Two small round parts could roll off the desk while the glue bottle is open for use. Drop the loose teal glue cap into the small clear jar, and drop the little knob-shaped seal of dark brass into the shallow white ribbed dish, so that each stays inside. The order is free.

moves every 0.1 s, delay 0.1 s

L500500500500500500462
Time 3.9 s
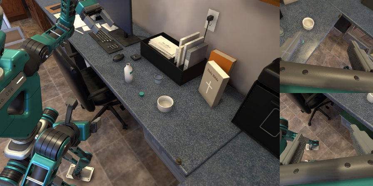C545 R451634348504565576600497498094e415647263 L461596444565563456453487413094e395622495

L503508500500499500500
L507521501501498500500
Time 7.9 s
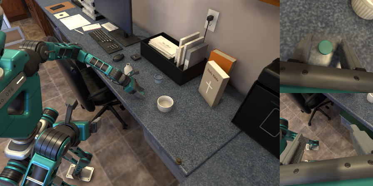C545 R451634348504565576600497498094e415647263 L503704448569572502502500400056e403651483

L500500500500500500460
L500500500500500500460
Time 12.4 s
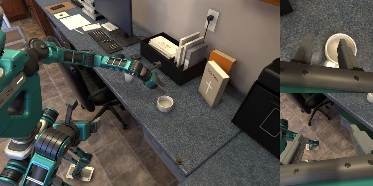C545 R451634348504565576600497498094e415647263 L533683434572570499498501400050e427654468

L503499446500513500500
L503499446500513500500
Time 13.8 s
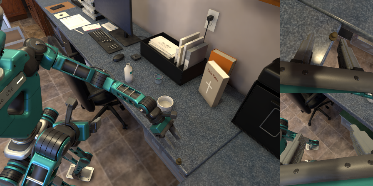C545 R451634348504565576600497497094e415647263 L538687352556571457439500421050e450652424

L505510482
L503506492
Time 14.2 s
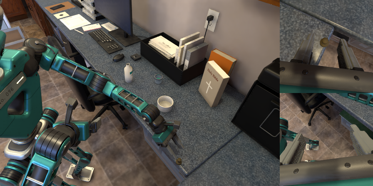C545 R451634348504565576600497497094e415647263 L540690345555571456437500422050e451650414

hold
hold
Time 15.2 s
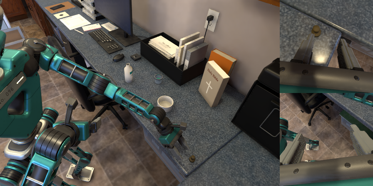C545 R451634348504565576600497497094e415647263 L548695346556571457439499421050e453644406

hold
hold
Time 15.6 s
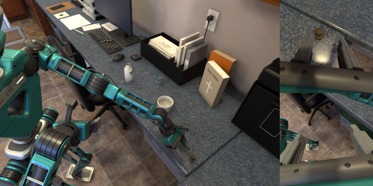C545 R451634348504565576600497498094e415647263 L550696346556571457440499420050e454636397

R500503500 Le500506505
R500506500e500506500 Le500513509
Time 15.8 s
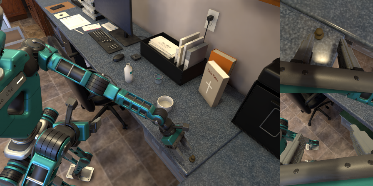C545 R451634348504565576600497498094e415647263 L550696346556571457440500420050e454636397

R500508500e500508500 Le501516511
R500511500e500511500 L500499500e501516511
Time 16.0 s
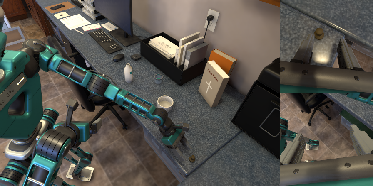C545 R451636348504565576600497498094e415649263 L550696346556571457440500420050e454639399

R500513500e500513500 Le501517511
R500515500e500516500 Le502518510
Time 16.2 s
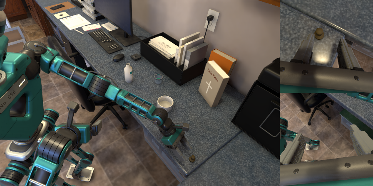C545 R451638348504565576600497497094e415651263 L550696346556571457440500420050e454643402

R500517500e501518500 Le502518510
R500519500e501519500 Le503518509
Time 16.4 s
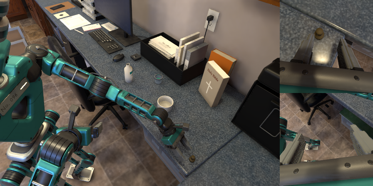C545 R451642348504565576600497497094e415655263 L550696346556571457440500420050e455647404

R500520500e500520500 Le503517508
R500520500e500520500 Le503516506
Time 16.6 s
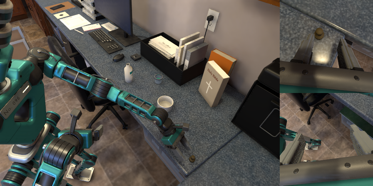C545 R451647348504565576600497498094e415659263 L550696346556571457440500420050e455651406

R500520500e500520500 Le503515505
R500520500e500520500 Le503515504
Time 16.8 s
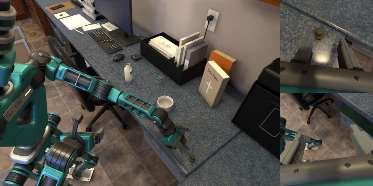C545 R451651348504565576600497497094e415664263 L550696346556571457440500420050e456655407

R500520500e500520500 Le503515504
R500519500e501519500 L500500500e503514503
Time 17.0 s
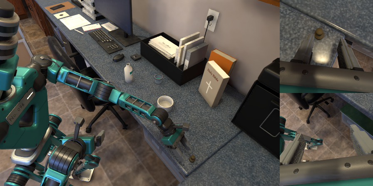C545 R451656348504565576600497498094e414668263 L550696346556571457440500420050e457658408

R500517500e501517500 Le503512502
R500515500e501515500 Le502510502
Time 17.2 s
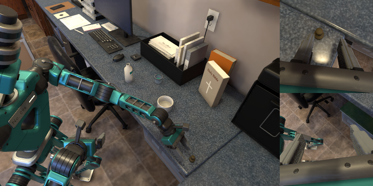C545 R451660348504565576600497498094e415673263 L550696346556571457440500420050e457661409

R500513500e500513500 Le502509501
R500510500e500511500 Le501507501
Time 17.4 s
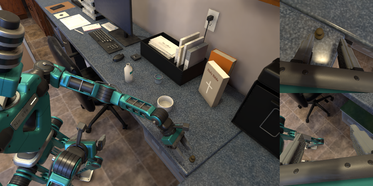C545 R451663348504565576600497497094e415676263 L550696346556571457440500420050e458664410

R500508500e500508500 L500501500e501505501
R500505500e500505500 Le501503500
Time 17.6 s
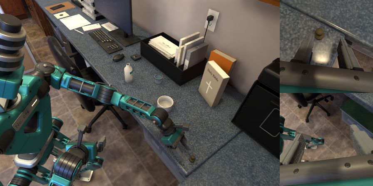C545 R451665348504565576600497497094e415678263 L550696346556571457440500420050e458665410

hold
R500501500
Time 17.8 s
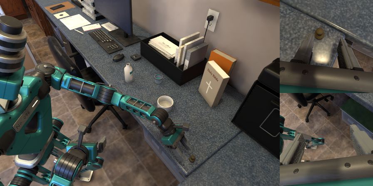C545 R451666348504565576600497497094e415680263 L550696346556571457440500420050e458666410

hold
hold
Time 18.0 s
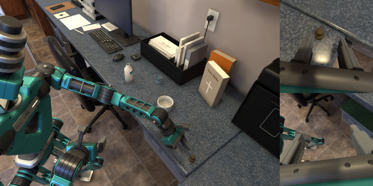C545 R451666348504565576600497498094e415680263 L550696346556571457440500420050e458666410

hold
L508504498498496496500
L516507497496493492500
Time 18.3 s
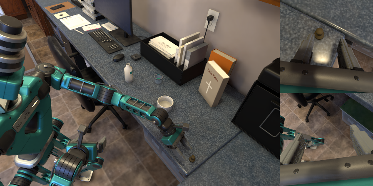C545 R451666348504565576600497498094e415680263 L550696346556571457440500420050e458666410

L518509497495492491500
L517508497495492492500
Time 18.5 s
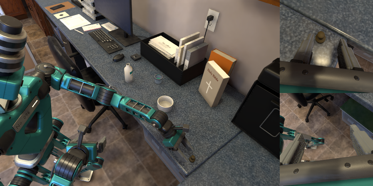C545 R451666348504565576600497497094e415680263 L554698345563566458444500417050e458667408

L513507497497495495500
L510505498
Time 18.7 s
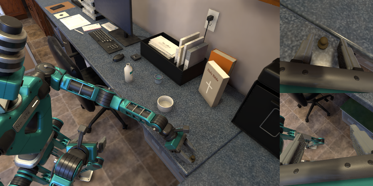C545 R451666348504565576600497497094e415680263 L557700345569560460450500414050e457667406

hold
hold
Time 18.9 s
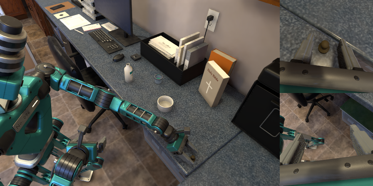C545 R451666348504565576600497497094e415680263 L560701344571559460451500413050e457665402

hold
hold
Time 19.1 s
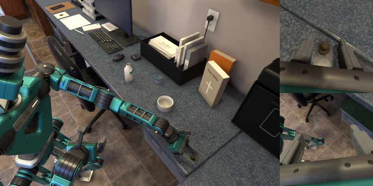C545 R451666348504565576600497497094e415680263 L560701344571559460451500413050e457665402

L500500500500500500460
L500500500500500500460
L500500500500500500460
hold
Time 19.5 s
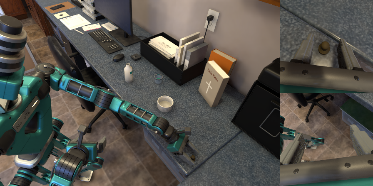C545 R451666348504565576600497497094e415680263 L560701344571559460451500413050e457665402

L500500500500500500460
hold
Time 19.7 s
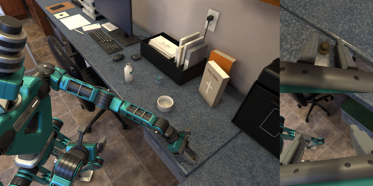C545 R451666348504565576600497498094e415680263 L560701344571559460451500413032e457665402

hold
hold
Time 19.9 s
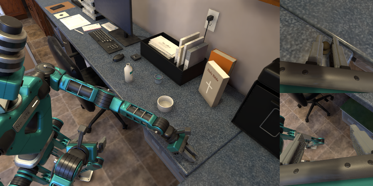C545 R451666348504565576600497497094e415680263 L560701344571559460451500413016e457665402

L500498501
L500487503
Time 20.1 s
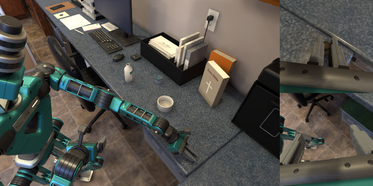C545 R451666348504565576600497497094e415680263 L560701344571559460451500413015e457665402

L499474507
L495466518500498501500
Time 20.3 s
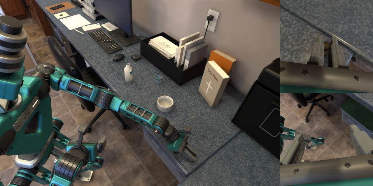C545 R451666348504565576600497498094e415680263 L560699345571559461451501413015e457665403

L491466530500496501500
L488473541500495502500
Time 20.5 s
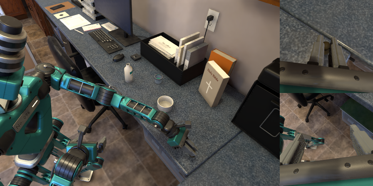C545 R451666348504565576600497498094e415680263 L559691348571559462452500412015e458665409

L487482547501494503500
L487488551501493503500
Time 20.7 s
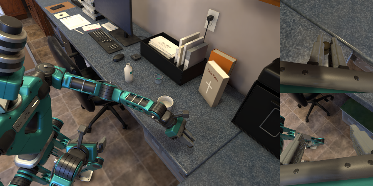C545 R451666348504565576600497498094e415680263 L556685357572560464456500410015e459667419

L486493552501492503500
L485497553501492503500e490510537
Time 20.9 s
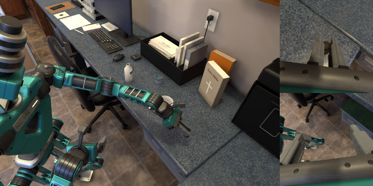C545 R451666348504565576600497498094e415680263 L553682368572562469460500408015e458669428

L486500554501492504500
L486502554501492504500
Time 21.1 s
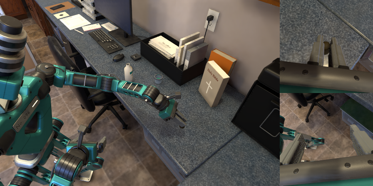C545 R451666348504565576600497498094e415680263 L550681380573563474466500406015e455671437

L485502553501492503500
L485503553501493503500
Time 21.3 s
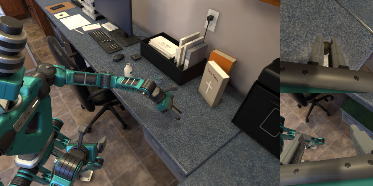C545 R451666348504565576600497498094e415680263 L547681392572566479472500404015e452672445

L486504553501494503500
L487506548500495502500
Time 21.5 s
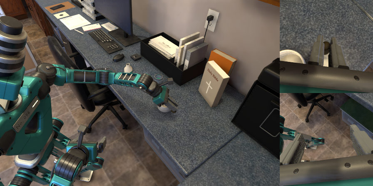C545 R451666348504565576600497498094e415680263 L543681404572567483477500403015e449673453

L488508541500497501500
L492509531
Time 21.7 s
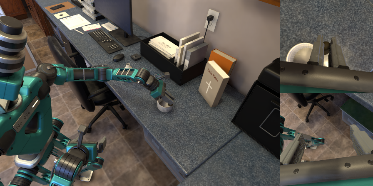C545 R451666348504565576600497498094e415680263 L540682415572568486481500402015e444673460

L495509520
L497507509
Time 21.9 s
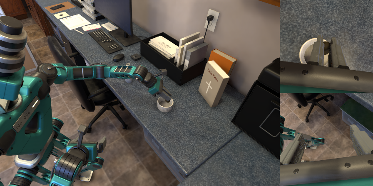C545 R451666348504565576600497498094e415680263 L539684422572568487482500402015e440673465

hold
hold
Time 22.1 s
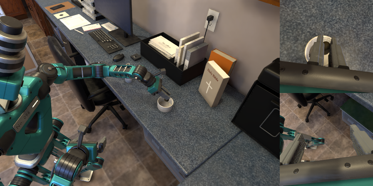C545 R451666348504565576600497498094e415680263 L538686424572569487482500402015e439674467

L501510500
L501520500
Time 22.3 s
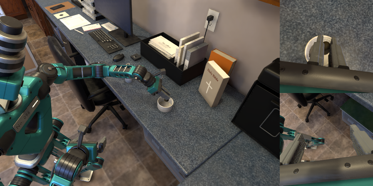C545 R451666348504565576600497498094e415680263 L538686424572569487482500402015e439674467

L500523500
L500521500
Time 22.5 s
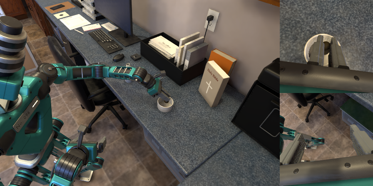C545 R451666348504565576600497498094e415680263 L538691424571569487482500402015e438675467

L500518500
L500513500
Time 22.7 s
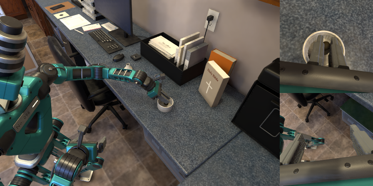C545 R451666348504565576600497498094e415680263 L538695424572569487482500402015e437677467

L500506500
L500501500
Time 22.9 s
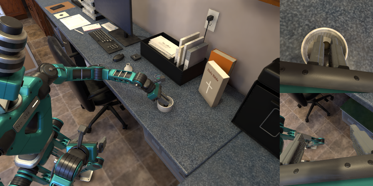C545 R451666348504565576600497497094e415680263 L538699424572569487482500402015e436678467

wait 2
L500500500500500500517
hold
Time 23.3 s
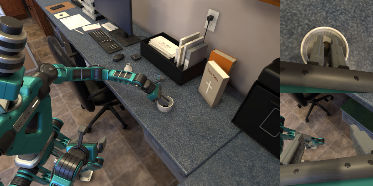C545 R451666348504565576600497497094e415680263 L538699424572569487482500402015e436678467

hold
hold
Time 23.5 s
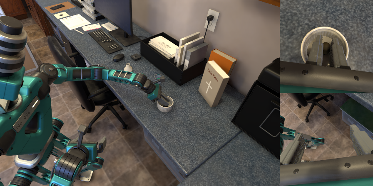C545 R451666348504565576600497497094e415680263 L538699424572569487482500402023e436678467

hold
hold
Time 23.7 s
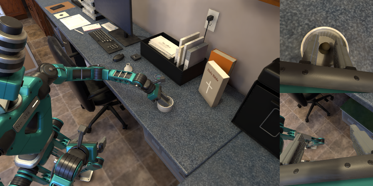C545 R451666348504565576600497497094e415680263 L538699424572569487482500402032e436678467

L499494500
L498483500
